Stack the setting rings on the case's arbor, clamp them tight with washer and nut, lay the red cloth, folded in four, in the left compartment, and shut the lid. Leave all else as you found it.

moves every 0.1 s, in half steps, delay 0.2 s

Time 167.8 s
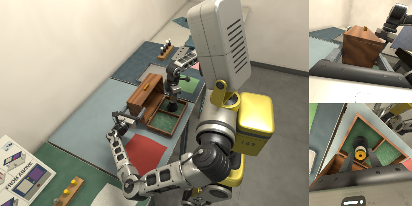C547 R515697446499600500546500411044e573643490 L464682422546500589589492454091e472670310

R500500500500410500500
R500500500500458500500
hold
R500500498
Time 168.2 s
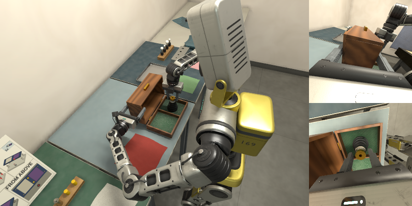C547 R516697446499600500594500465044e573642490 L464682422546500589589492454091e472670310

R500500498500500500500
hold
hold
R500500500500500500495
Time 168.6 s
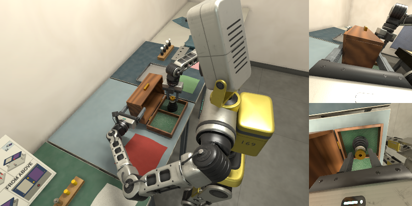C547 R516697446499600500594500466044e573643490 L464682422546500589589492454091e472670310

hold
R500500500500500500495
hold
R502500500500500500495
hold
